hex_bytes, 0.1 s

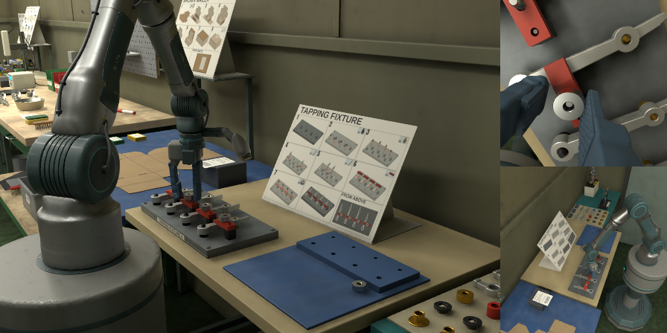R -159 495 1430, 0 100 0, 99 0 -15, 35. Base. Camera 560, -1 28 96, 100 3 0

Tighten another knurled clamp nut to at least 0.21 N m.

8008008007FD7F980D9C9800800800
